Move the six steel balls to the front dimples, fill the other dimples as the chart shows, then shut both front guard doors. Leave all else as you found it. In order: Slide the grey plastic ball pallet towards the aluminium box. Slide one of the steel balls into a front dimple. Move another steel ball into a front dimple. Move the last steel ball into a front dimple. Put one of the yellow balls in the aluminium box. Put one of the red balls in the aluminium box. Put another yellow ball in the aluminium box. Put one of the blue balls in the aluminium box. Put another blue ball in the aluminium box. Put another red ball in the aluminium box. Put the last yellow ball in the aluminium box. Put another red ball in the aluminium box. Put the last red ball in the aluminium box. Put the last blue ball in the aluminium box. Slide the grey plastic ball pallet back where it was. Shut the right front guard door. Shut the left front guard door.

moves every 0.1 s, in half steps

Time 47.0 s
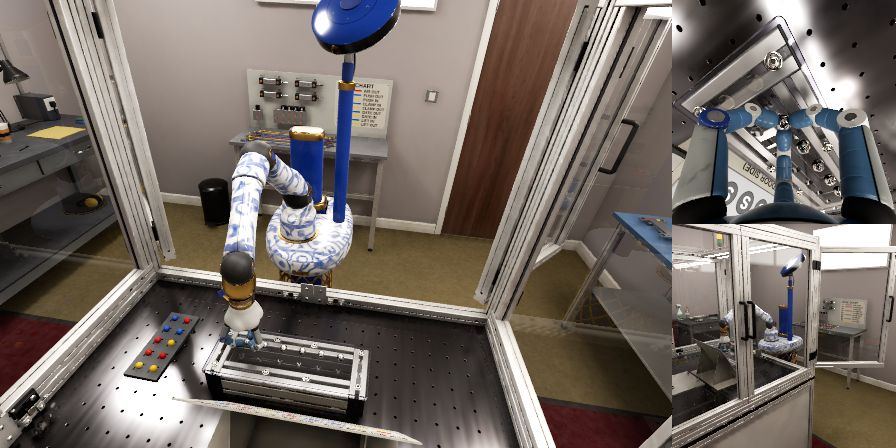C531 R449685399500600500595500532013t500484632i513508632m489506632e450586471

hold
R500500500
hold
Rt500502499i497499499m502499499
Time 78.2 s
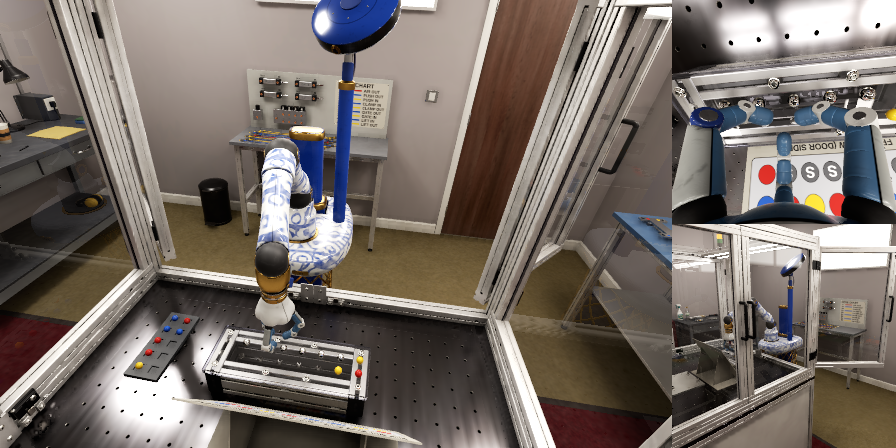C531 R465675396500600499571500429027t500478632i518511632m482511632e465582471

R368500549502498499500
R368500549
R368500549501498502500
R371498549
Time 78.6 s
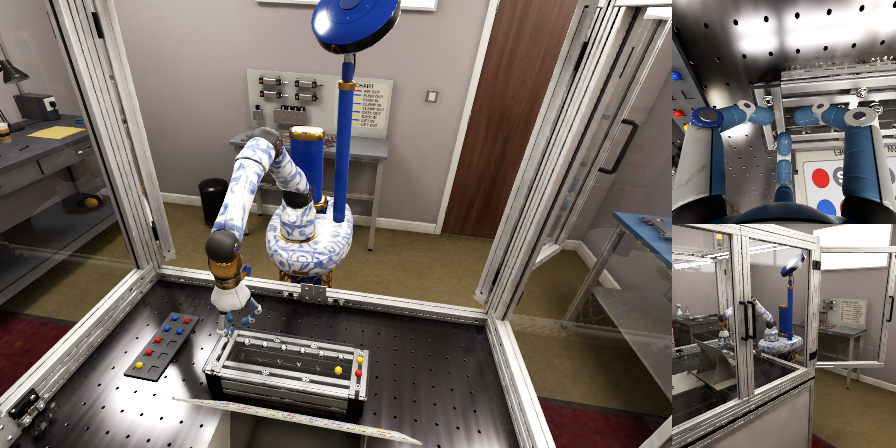C531 R437675406501600500572499430027t500478632i518511632m482511632e453578478

R371500549
R368502549
R375510545
R384520543
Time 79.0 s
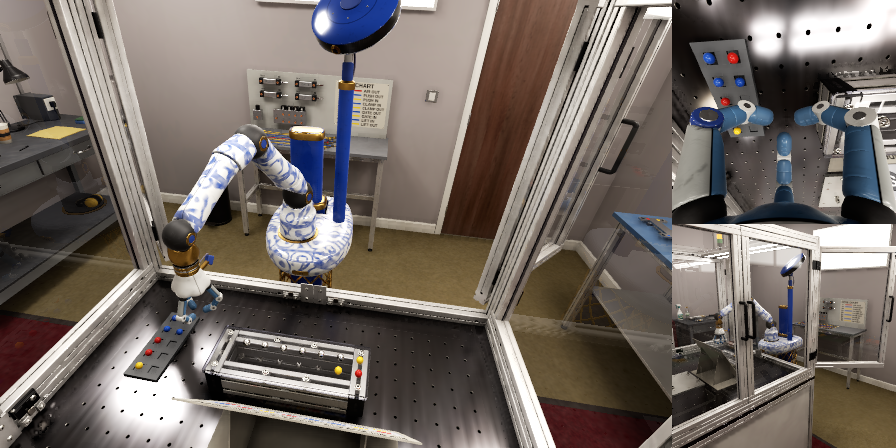C531 R410676417500600500572500431027t500478632i518511632m482511632e442579483

R406536535500498500500
R429554528
R454564517
R475566508
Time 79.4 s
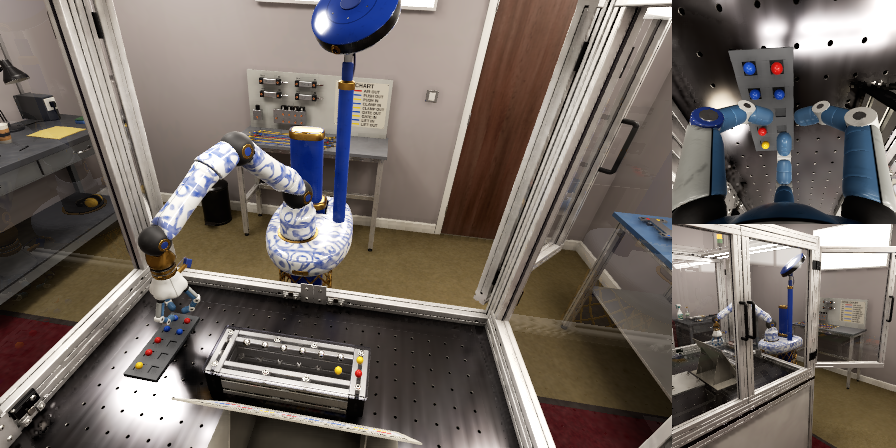C531 R394687423501600500573499431027t500478632i518511632m482511632e432585482

R490560504
R497548503
R498534501
R500522500
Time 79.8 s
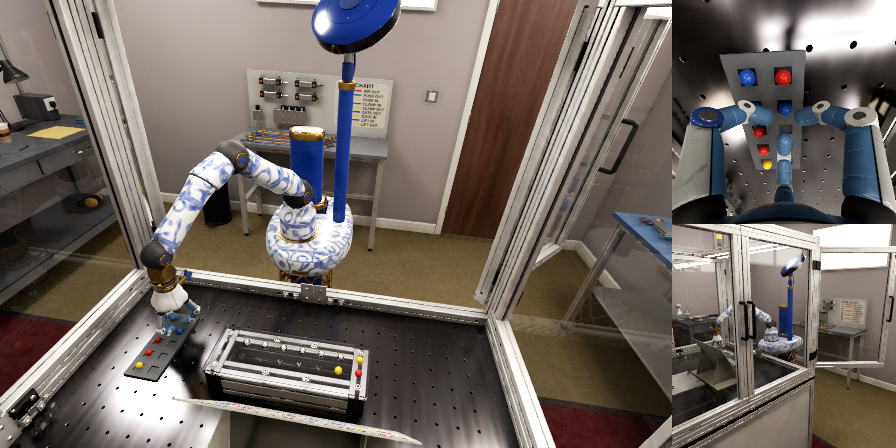C531 R392697423500600500573500431027t500478632i518511632m482511632e430589479

R501512502
hold
R500500500
hold
hold
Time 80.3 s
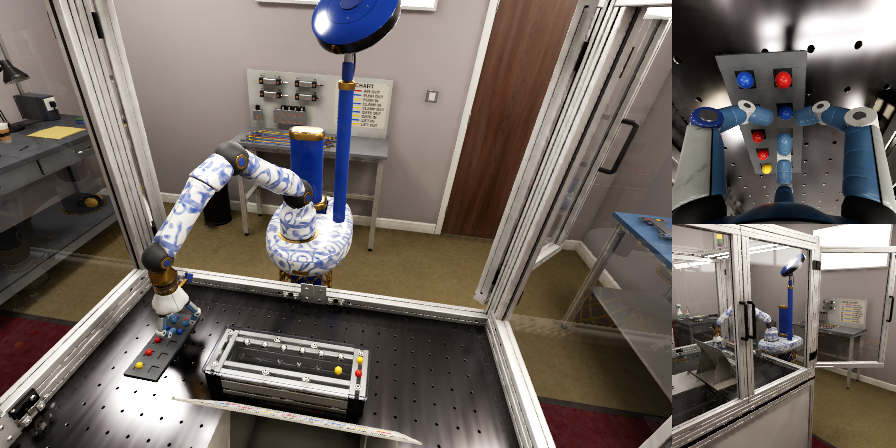C531 R392699423500600500573500431027t500478632i518511632m482511632e429590479

R502508499
R503516495
R503524495
R502524499
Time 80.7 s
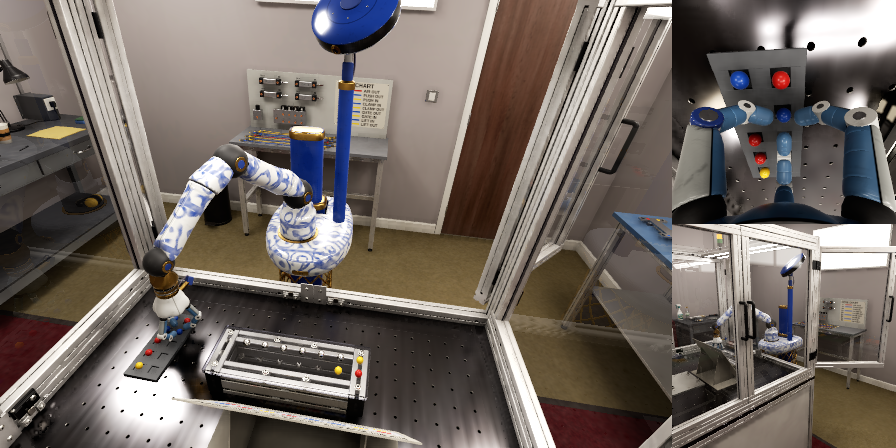C531 R393702422500600500573500431027t500478632i518511632m482511632e429592477

R500520500
R500512500
R500506500
hold
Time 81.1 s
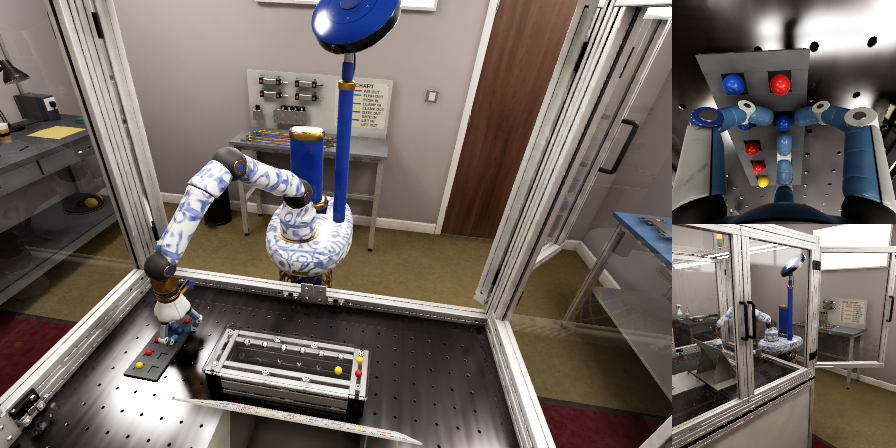C531 R393705422500600500573500431027t500478632i518511632m482511632e428593476

hold
Rt500505500i496498500m504498500
hold
Rt500505500
Rt500504500i496498500m504498500
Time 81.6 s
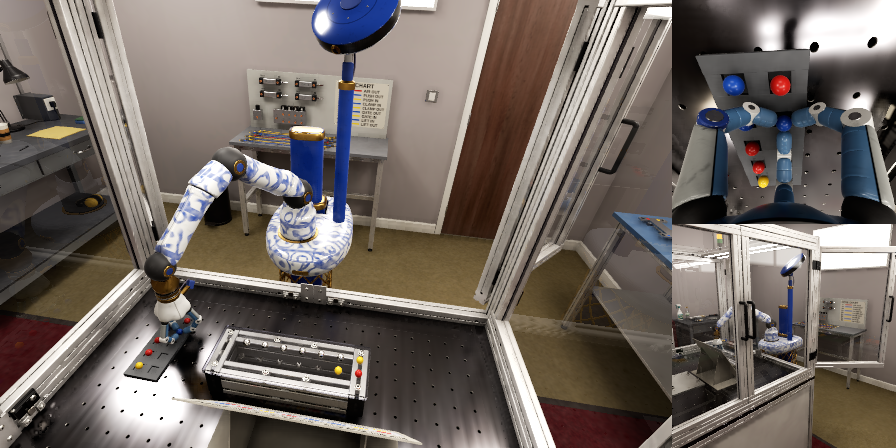C531 R393705423500600500573500431018t500483632i515509632m485509632e428593476

Ri496498501m503498501
Rt500498501i499499501m503498501
Rt500499500i500499500m500499500
Rt500502499i497498498m502499498
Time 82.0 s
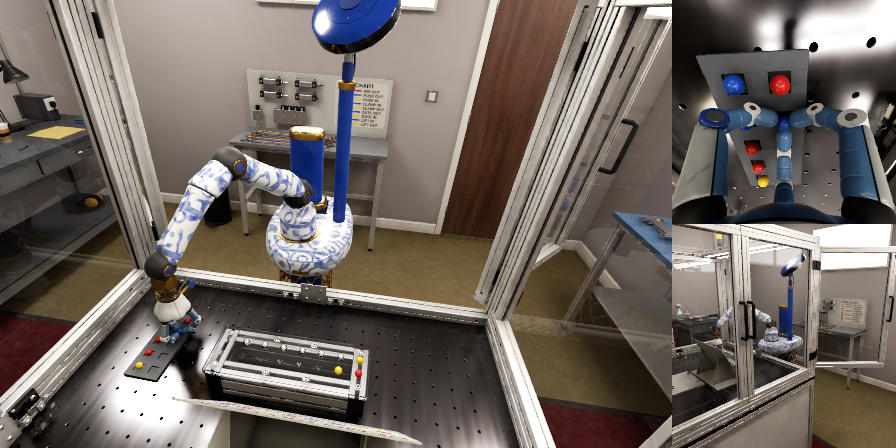C531 R393705423500600500573500431015t500483633i514508633m487507633e428593476

Rt500505497i494497496m505497496
Rt500506497i493496495m507496495
R500496500
R500486500t500504498
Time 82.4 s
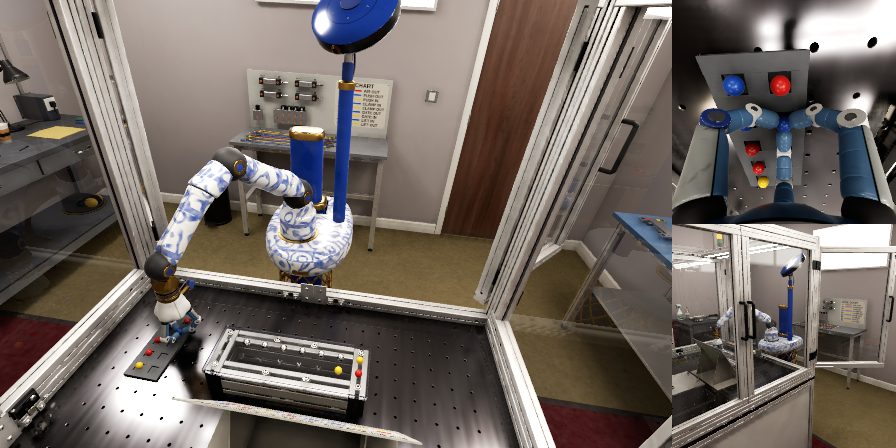C531 R393705423500600500573500431013t500485632i513507632m488507631e428593476

R502470499m506497497
R502452499t500502499i496498498m503498498
R507432496
R516414494
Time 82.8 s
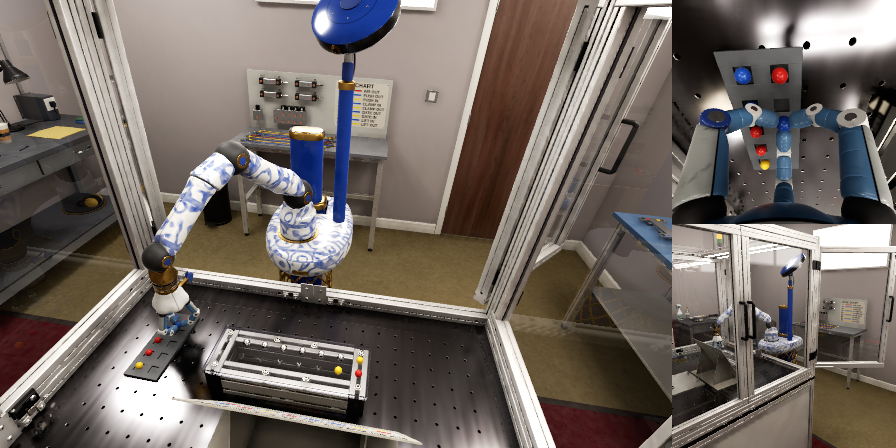C531 R393695422500600500573500431013t500485632i513508632m488507632e431588479

R536410487t500503498m504498497
R561418476i495497497m505498497
R586438465t500504497i494496496
R606460458m506497497
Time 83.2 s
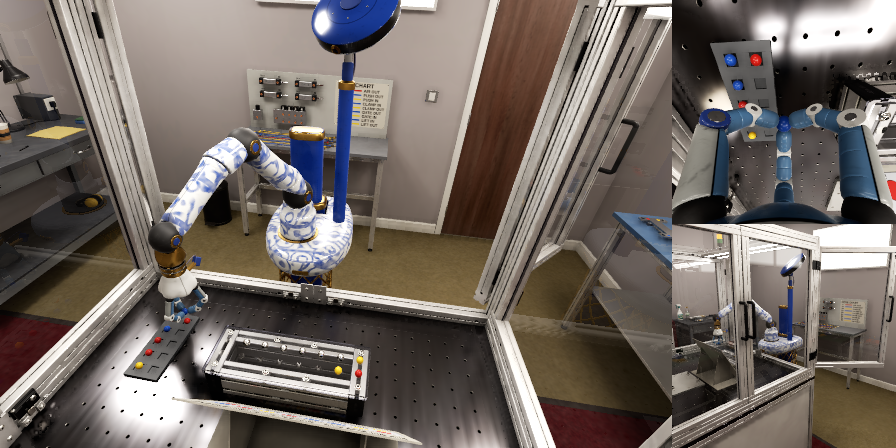C531 R405678417500600500572500431013t500485632i513507632m488507632e439580482

R621478453t500503498i495497497m505498497
R624490450
R625496449t500504498i494496496m506497497
R625498452
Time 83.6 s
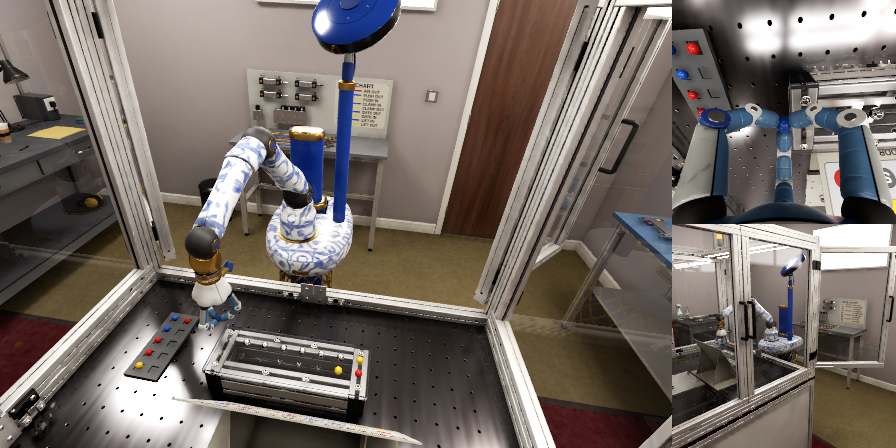C531 R431675407500600500573500431013t500485632i513507632m488507632e451579478

R625500452
R625500452
R625500452
R625500452
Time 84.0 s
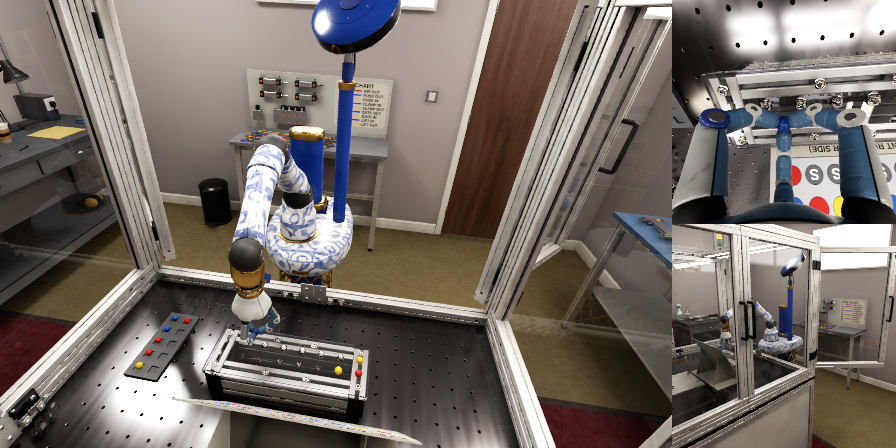C531 R458675397500600500572500431013t500485632i513507632m488507632e461582472

R621500453
R613500457
R603502460
R593504464
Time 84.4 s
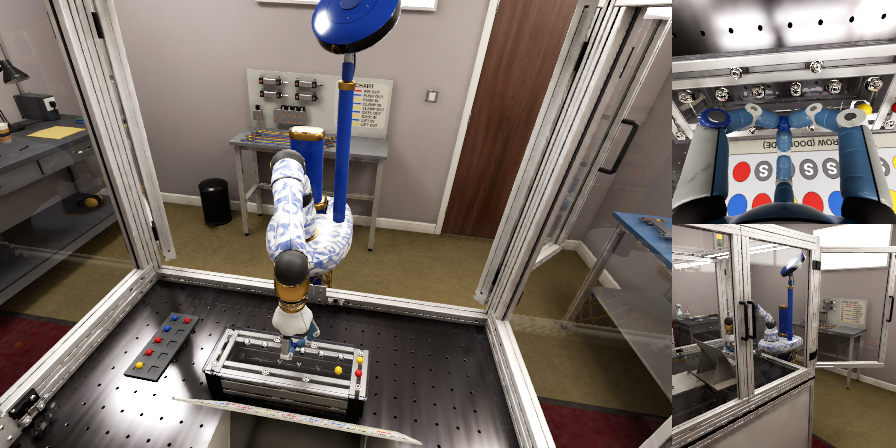C531 R482675387500600501573500431013t500485632i513507632m488507632e472590464

R574514470
R557526477
R538536486
R519538491
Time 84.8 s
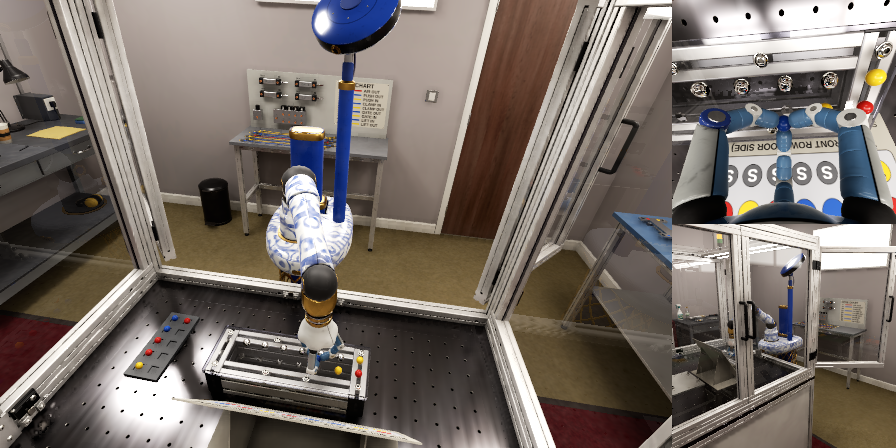C531 R495680382500600501573500431013t500485632i513507632m488507632e479598459

R506532498
R500522500
R500512500
hold
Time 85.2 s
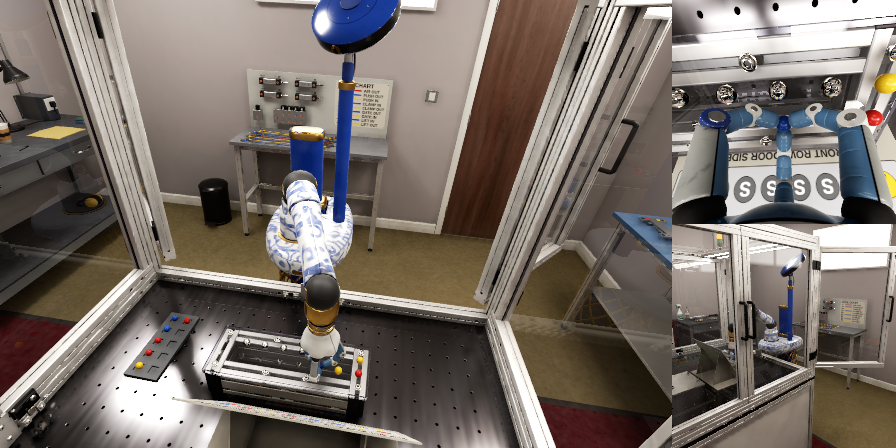C531 R496685382500600500573500431013t500485632i513507632m488507632e480600458

Ri493498496
hold
hold
Rt500502499i497498498m503499498
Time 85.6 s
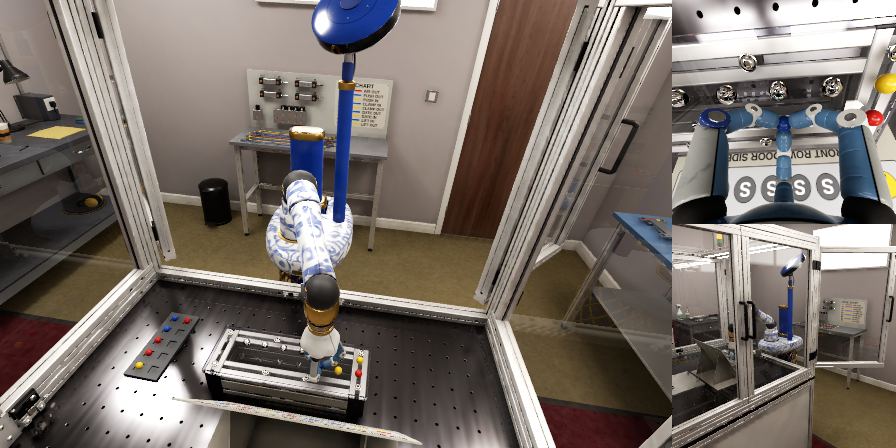C531 R496685382500600500573500431012t500485632i512508632m488507632e480600458

Rt500499500i500499500m501500500
Ri501500500m499500500
Rt500498500i502501500m499501500
Rt500498500m498501500
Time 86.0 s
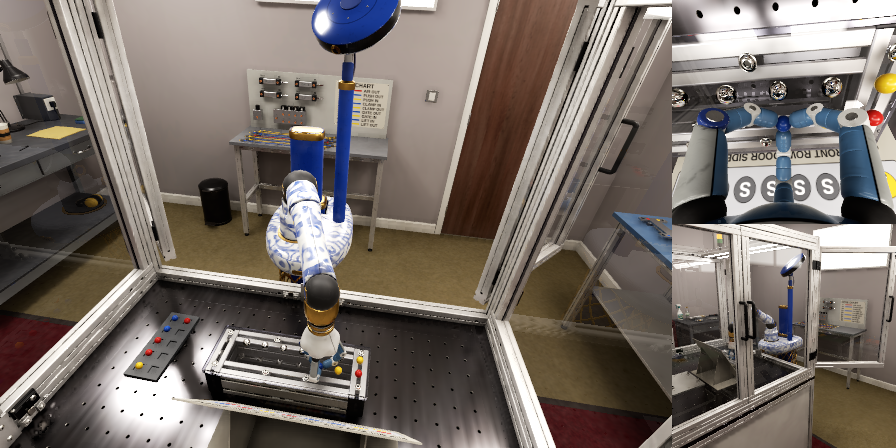C531 R496685382500600500573500431015t500483632i514508632m487507632e480600458

Rt500497500i503502500m498502500
Rt500495500i504502500m495503500
Rt500497500
hold
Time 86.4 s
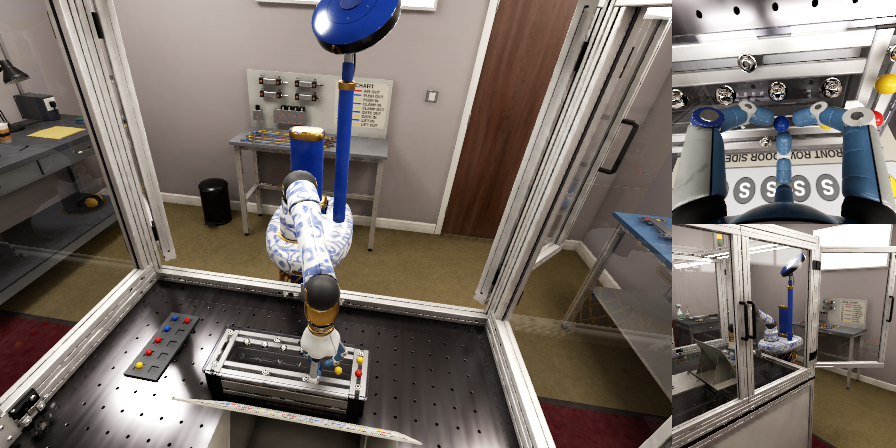C531 R496686382500600500573500431024t500479632i517510632m483510632e480600458

hold
R498492501i501501500
R498480501i501501500
R493466504500498500500
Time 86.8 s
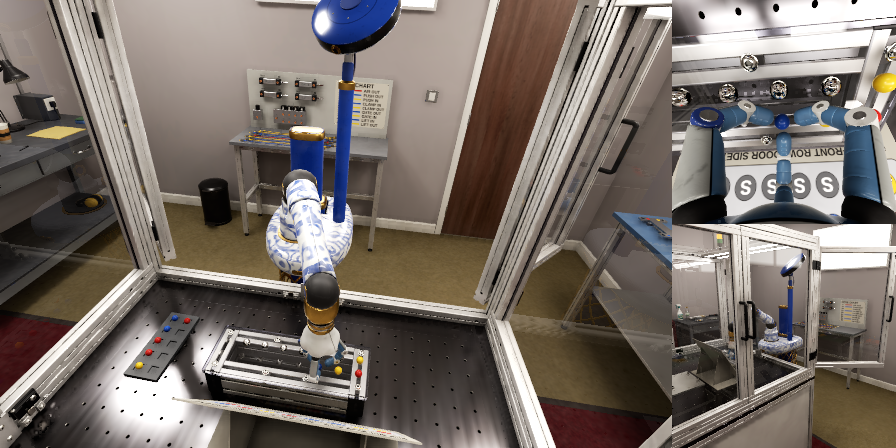C531 R496684382500600500573500431027t500479632i518510632m481511632e480599458

R479454510500496500500
R455456521500492500500
R427472535500488500500
R402486546501486502500
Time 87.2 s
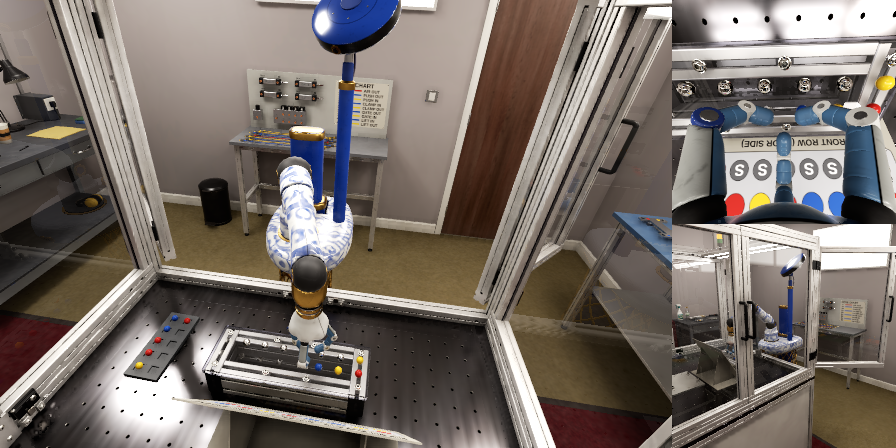C531 R486676386500600499576499435027t500479632i519511632m481511632e474591463

R384494553501484502500
R376498558500484500500
R371498562502484499500
R373498561503482500500
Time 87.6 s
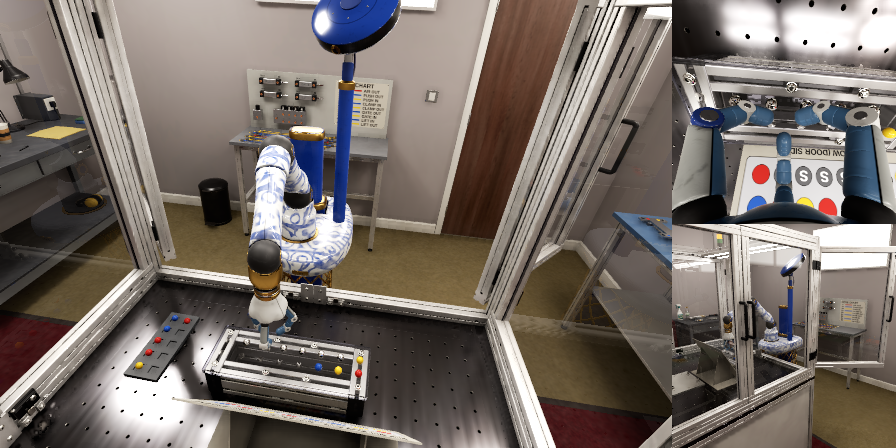C531 R461675398501600499583499445027t500479632i519511632m481511632e461581473

R374500560501482502500
R374500560501484502500
R373500561501484502500
R373500561501484502500e460490533
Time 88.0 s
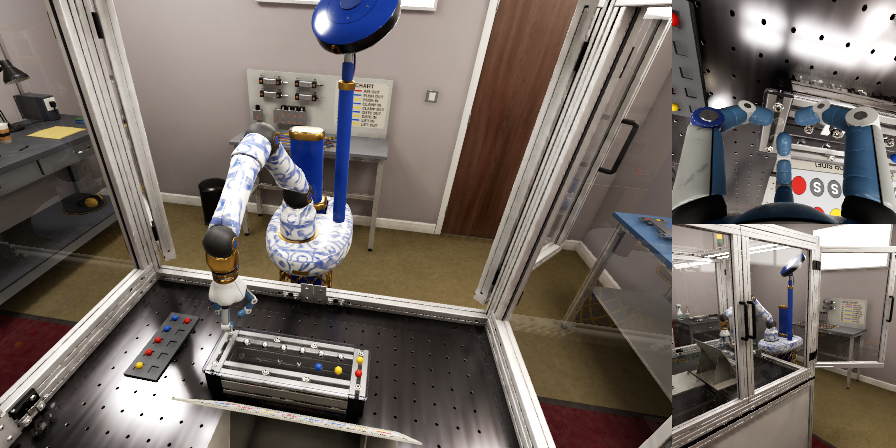C531 R434675411500600499590500456027t500479632i519511632m481511632e450576482

R374500560501484502500
R374498560501482502500
R373502561503482500500
R380510557500484500500
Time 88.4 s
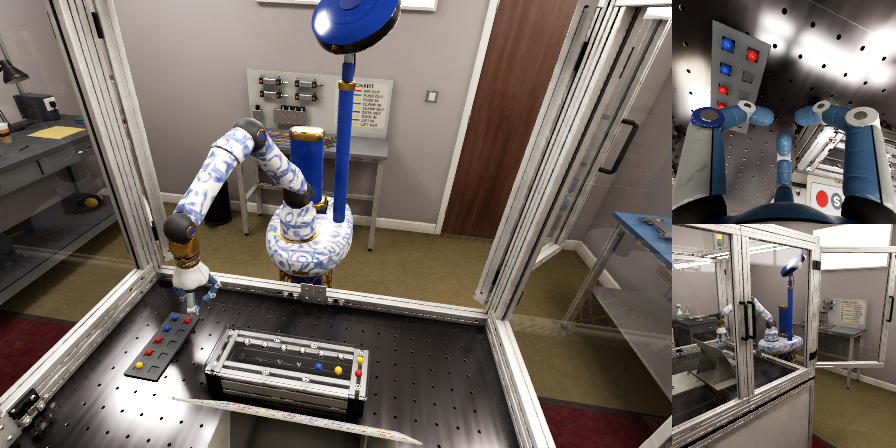C531 R407676424500600500595500468027t500479632i519511632m481511632e440576488

R390520554500486500500
R408536546501486502500
R430554532501488502500
R456564520498490501500
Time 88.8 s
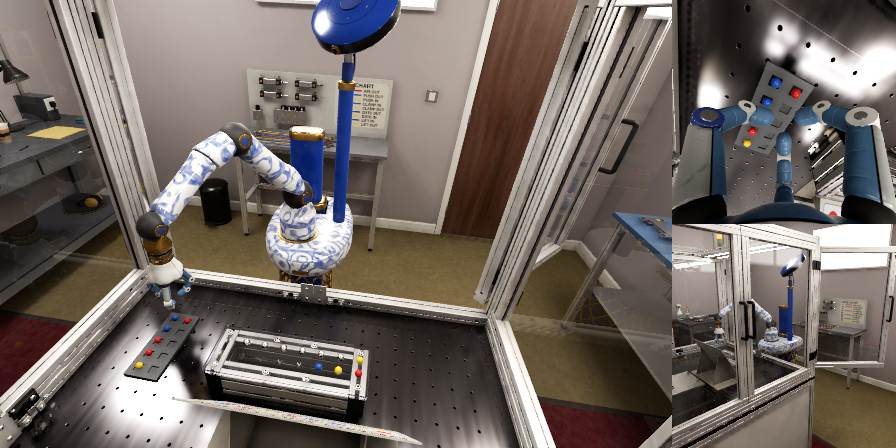C531 R387683434501600500598500478027t500479632i519511632m481511632e429581490

R478566511498492501500
R490558506500492503500
R496548501501494502500
R500534500
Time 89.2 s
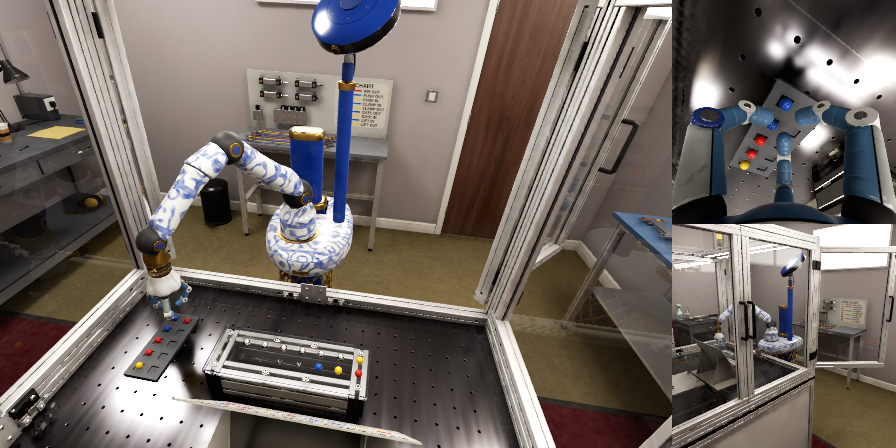C531 R384695435500600500599500484027t500479632i519511632m481511632e424586488

R500522500
R501512502
hold
hold
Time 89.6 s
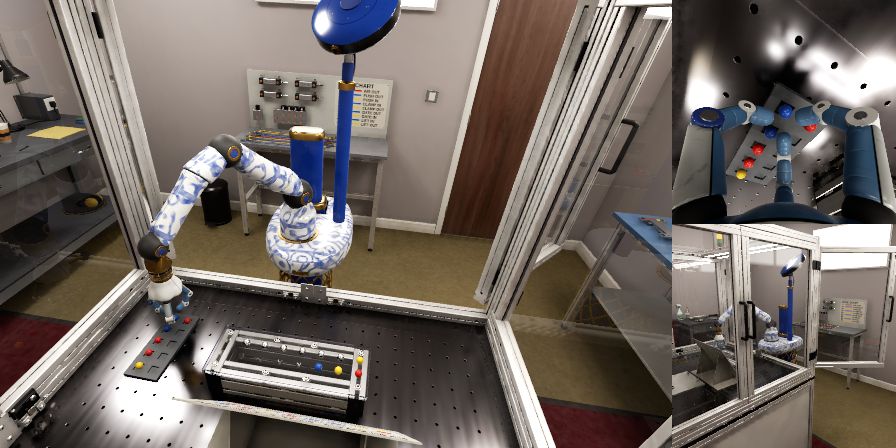C531 R384699435500600500599500484027t500479632i519511632m481511632e423587487

hold
hold
R503508500
R506516500
R506524500
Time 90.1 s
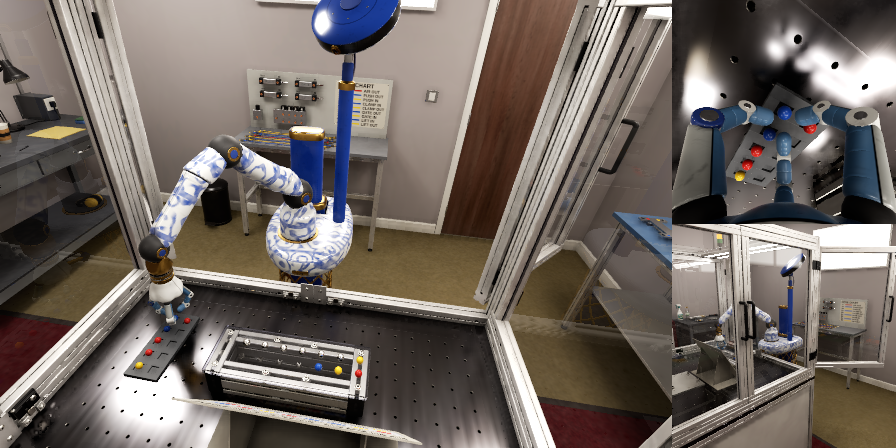C531 R385701435500600500599500483027t500479632i519511632m481511632e423588486

R504526502
R501520502
R500512500
hold
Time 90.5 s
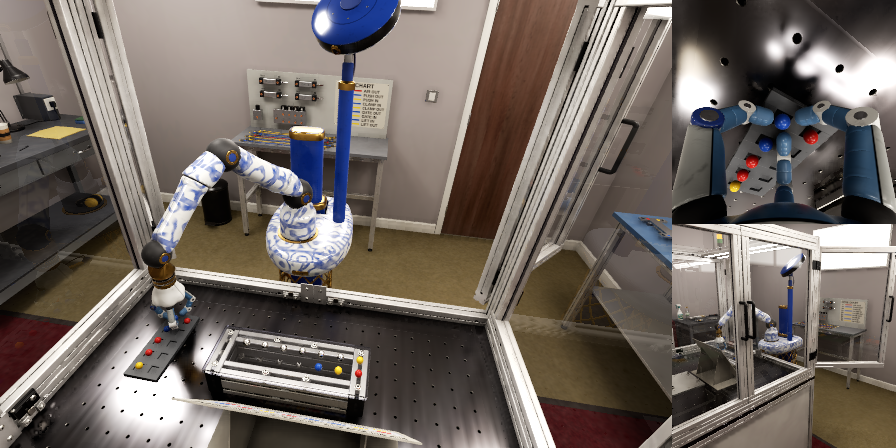C531 R385705435500600500599500484027t500479632i519511632m481511632e422590485

R500502500
Ri500500501
Rm500500501
Rt500503501i498499501m502499501
Rt500505500i496498500m504498500
Rm504498500
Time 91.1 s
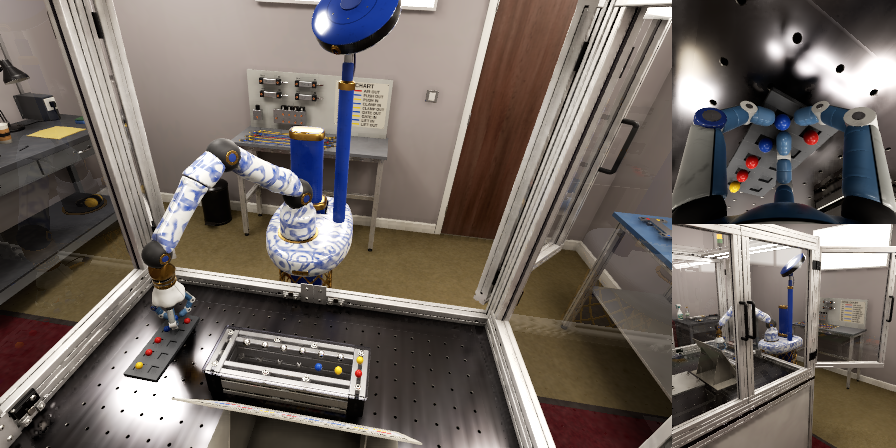C531 R385705435500600500599500484023t500481633i517510633m483510632e422590485

Rt500504500i496498500m504498500
Rt500499500i496498500m504498500
Ri496498500m504498500
Ri499499500m504498500
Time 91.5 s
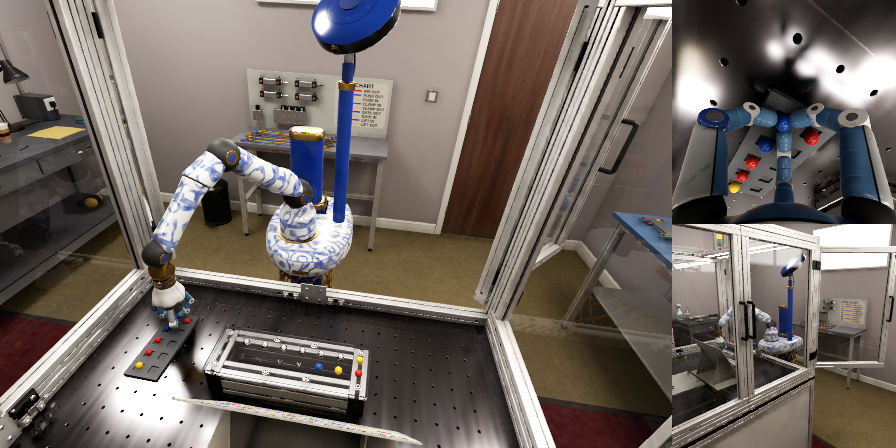C531 R385705436500600500599500484015t500482632i513508632m488507632e422590485

Rt500501500m500499500
Rt500503498i497498498m502499498
Rt500505497i494497496m504497496
R500498500t500506497i493496496m506497496
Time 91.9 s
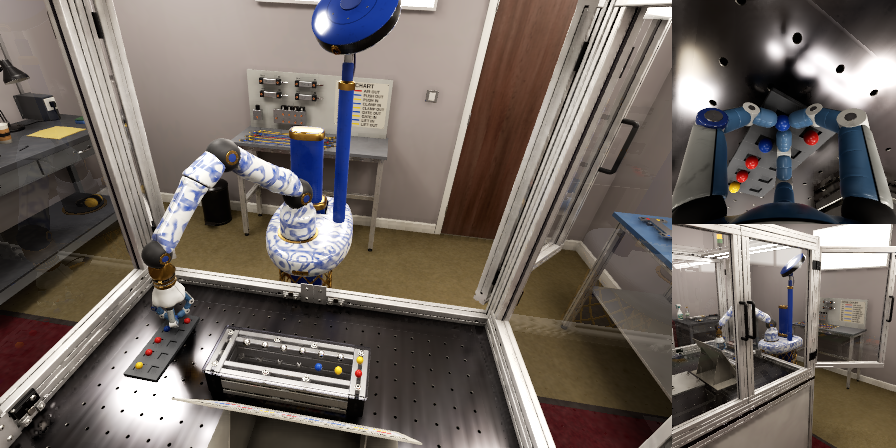C531 R385705435500600500599500484014t500483632i512507632m489507631e422590485

R500490500
R500480500m506497497
R500462500
R504442499
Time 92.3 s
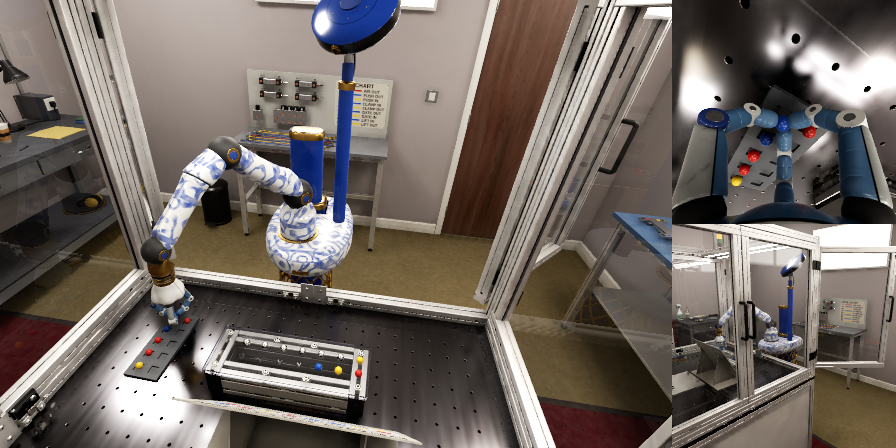C531 R385701435500600500599500484012t500484632i512507632m489507632e423588486

R513420494500502500500
R524410487500504500500
R546414476500504500500
R569428464
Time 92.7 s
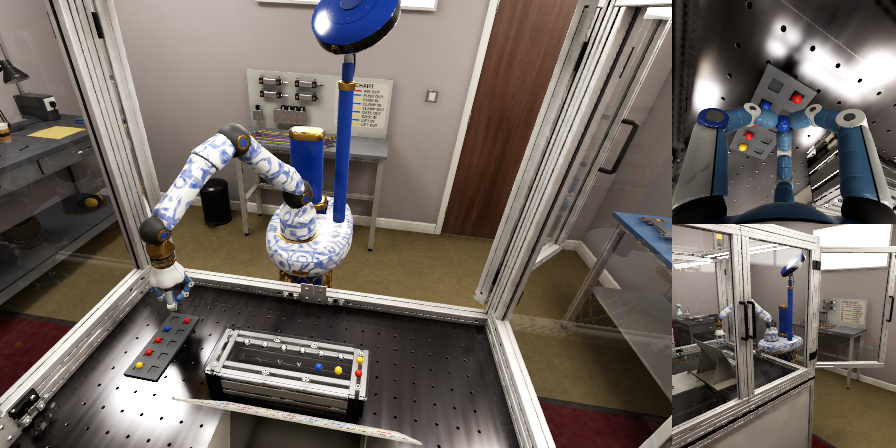C531 R390683433499600500598501481012t500484632i512507632m489507632e431579490

R593450451502504499500
R609470442
R616484438500504500500
R619492436499504498500
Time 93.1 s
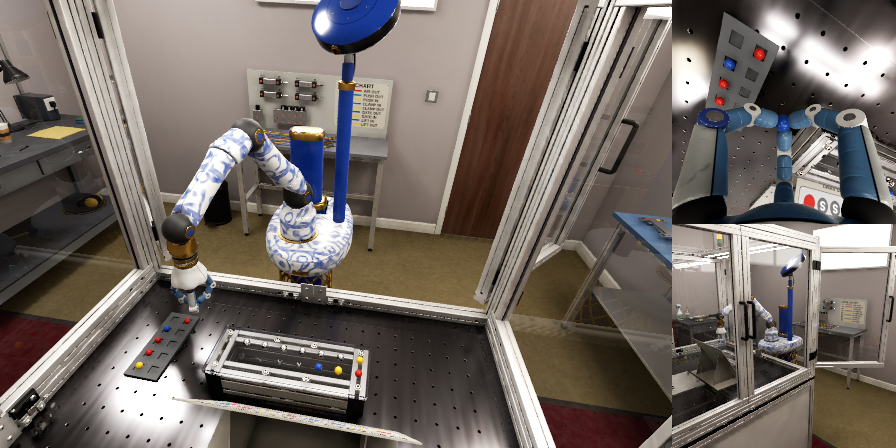C531 R412676421499600500598501479012t500484632i512507632m489507632e441576487

R620498437499504498500
R620500437500504500500
R620500437500504500500
R620500437499504498500
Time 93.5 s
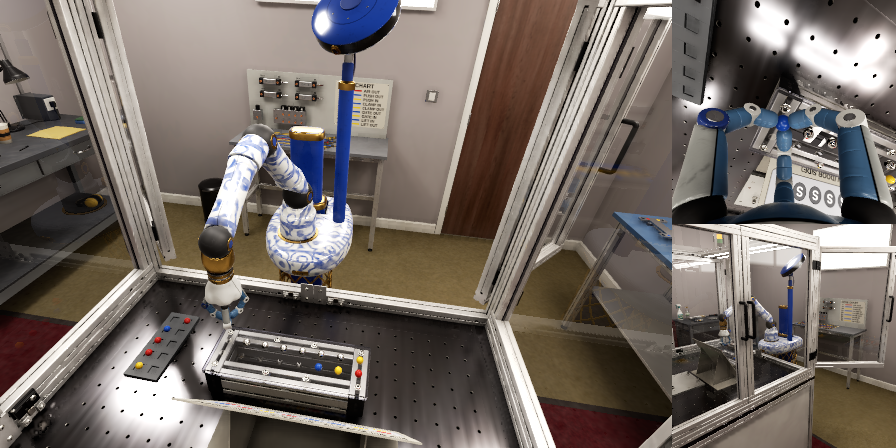C531 R438675408499600500597501476012t500484632i512507632m489507632e451578480

R619500439499504498500
R617500440499504498500
R612500442499504498500
R604502446499504498500
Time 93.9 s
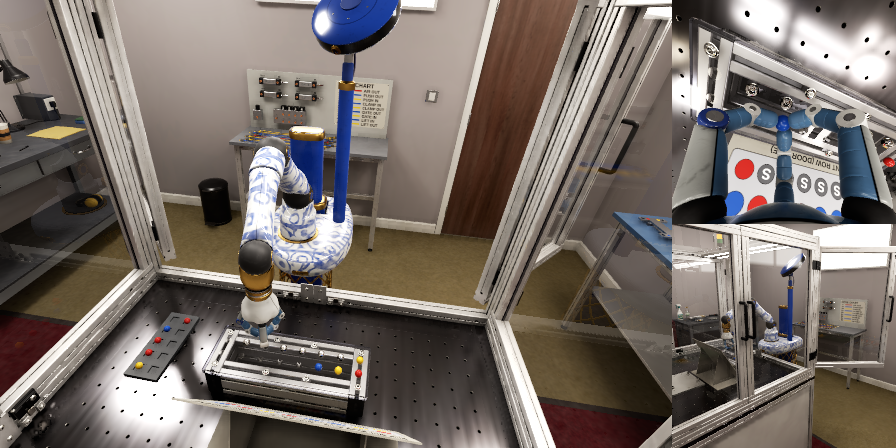C531 R462675395500600500596500473012t500484632i512507632m489507632e461584471

R593502451
R579506457500502500500
R565520467500502500500
R548532476499502498500
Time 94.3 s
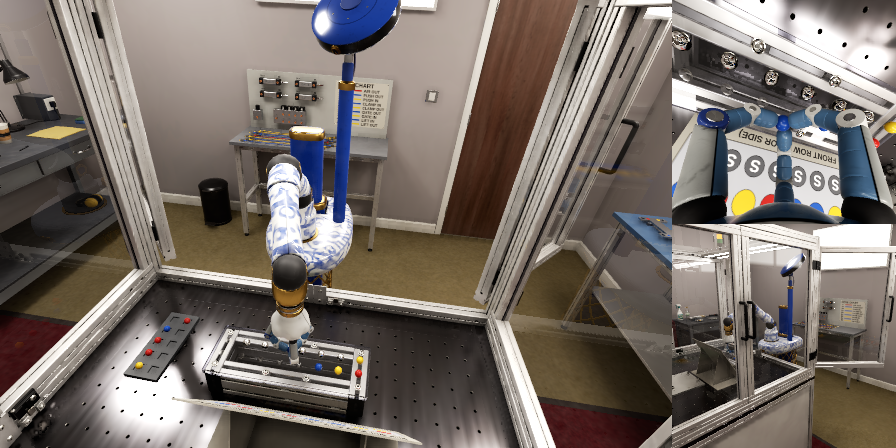C531 R480677386499600501596501471012t500484632i512507632m489507632e470592462

R527538485
R510536494
R502526499
R500516500
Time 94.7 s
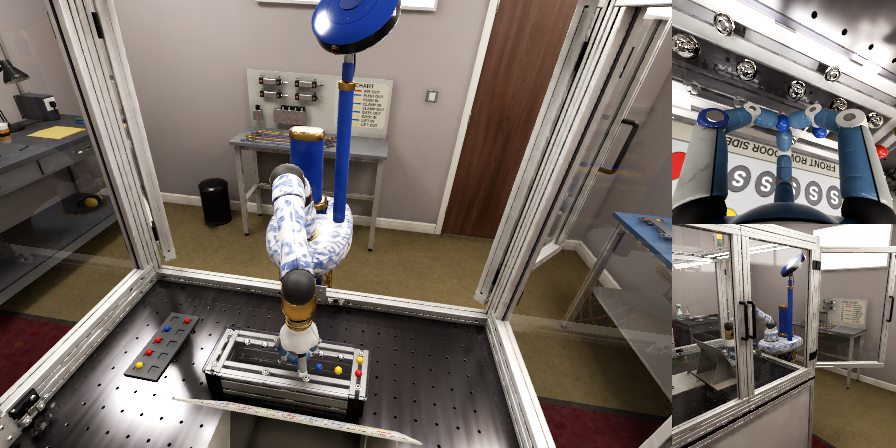C531 R483684384500600500596500471012t500484632i512507632m489507632e471597460

R498508501
hold
hold
hold
Rt500502499i497498498m503498498
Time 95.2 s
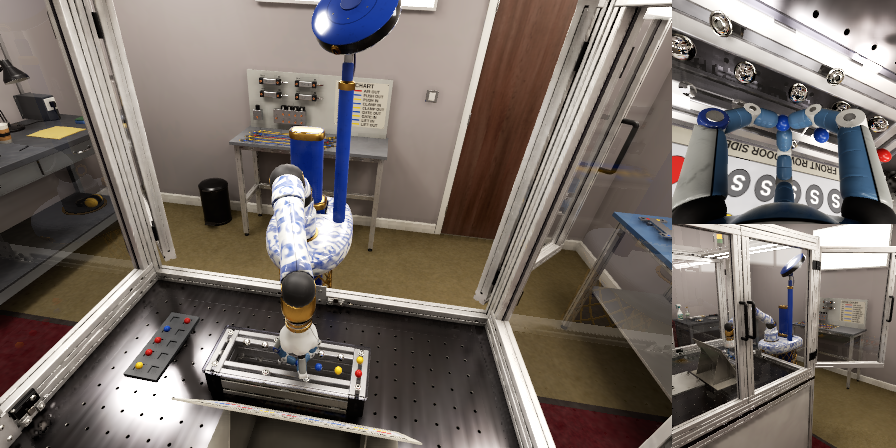C531 R483686384500600500596500471012t500484632i512507632m489507632e471597460

R500498500500502500500t500500499i499500500m501500500
Rt500499500i501500500m499500500
Rt500498500i501501500m498501500
R500500500t500498500i502501500
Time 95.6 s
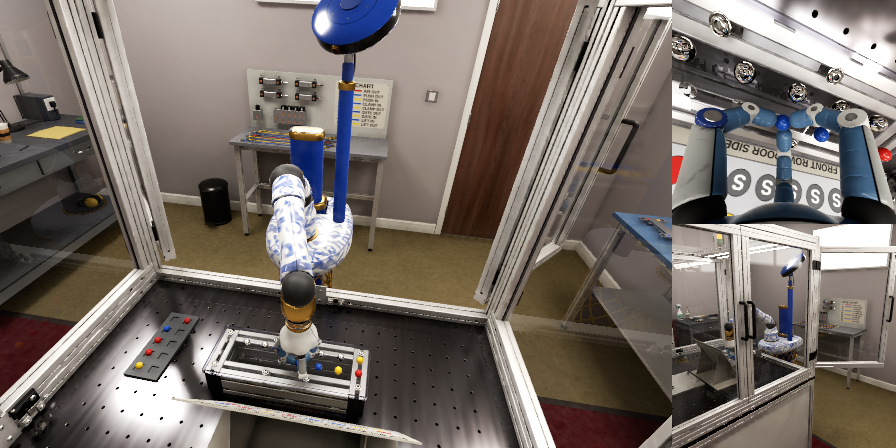C531 R483685384500600500595500470016t500482632i513508632m488507632e471597460

Rt500497500i503501500m498502500
Rt500496500i505502500m495503500
Rt500498500i504502500
Rm496502500
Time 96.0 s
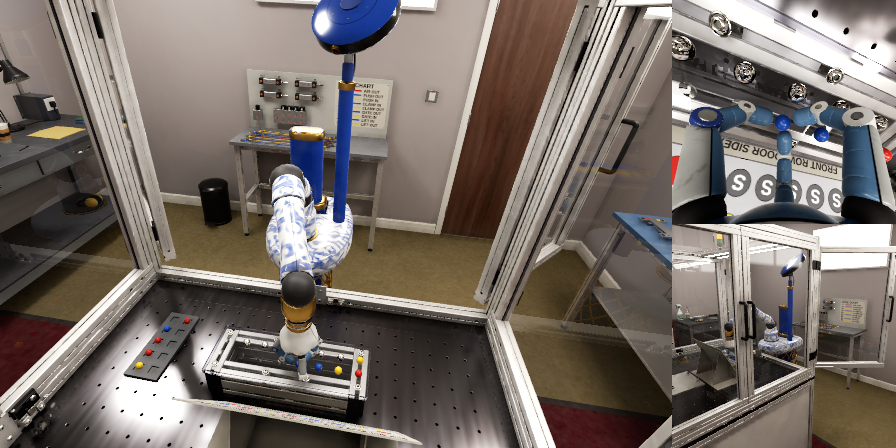C531 R483685384500600500595500470025t500478632i517510632m483510632e471597460

hold
R500494500
R500482500
R494468505
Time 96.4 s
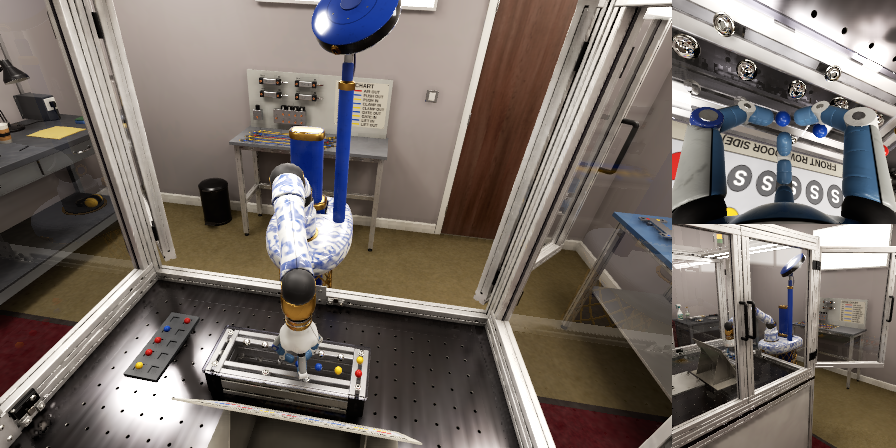C531 R483683384500600500595500470026t500479632i518510632m482511632e471596460

R484456512
R463456522
R438470533
R412486548
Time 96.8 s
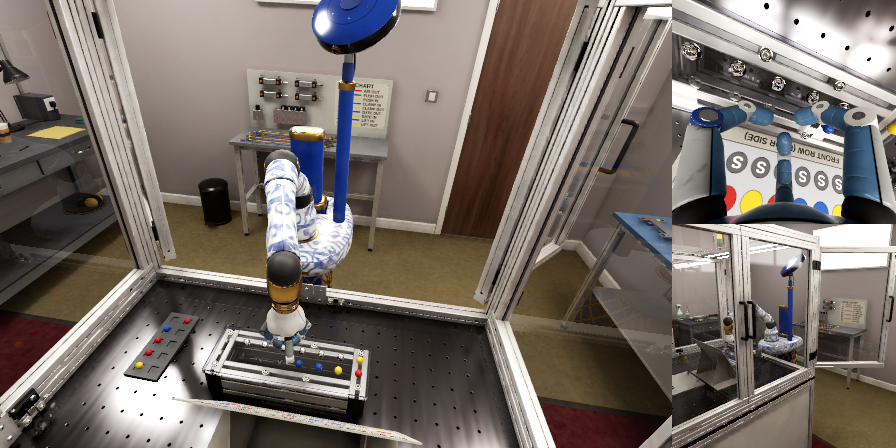C531 R473676389500600500595500470026t500479632i518510632m482511632e467589465

R394494558
R384498564
R382500566
R384500564
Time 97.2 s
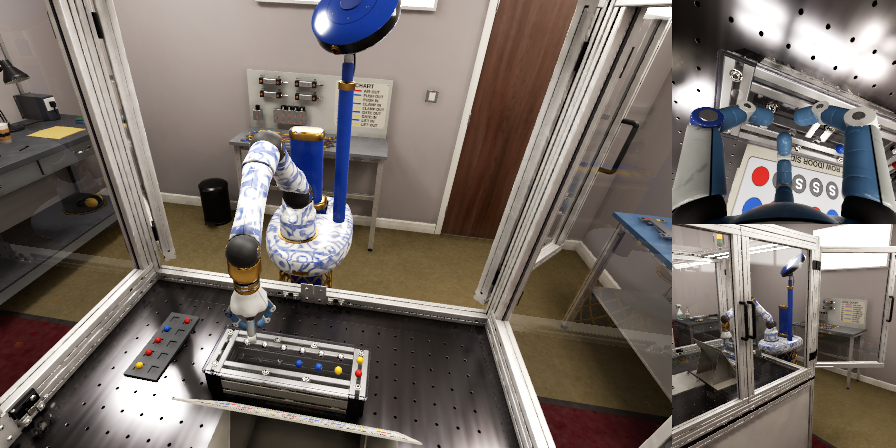C531 R449676403500600499595499470026t500479632i518510632m482511632e456580475

R384498564
R381498567
R381500567
R382502566
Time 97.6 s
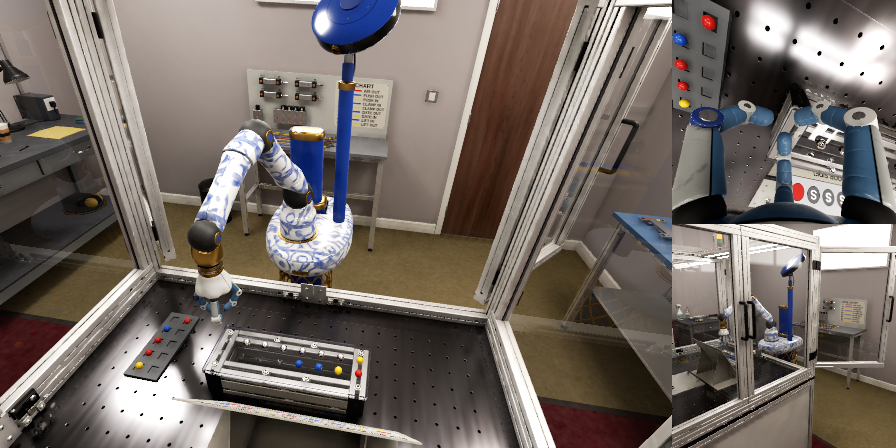C531 R424676417501600500595499470026t500479632i518510632m482511632e447575485

R385502563
R394510561
R403524556
R422542544
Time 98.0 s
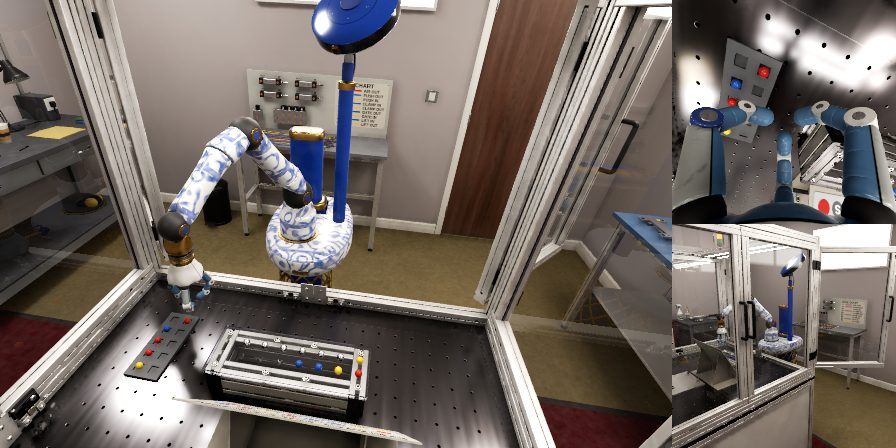C531 R402679429501600500595499470026t500479632i518510632m482511632e438575490

R443558532
R465564520
R482562510
R491554505
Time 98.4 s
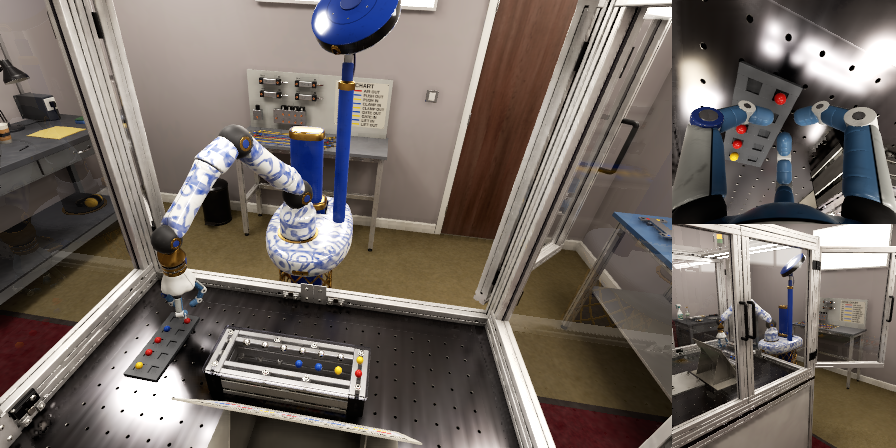C531 R396692433501600500595499470026t500479632i518510632m482511632e431581488

R496544501
R500532500
R502520499
R500510500
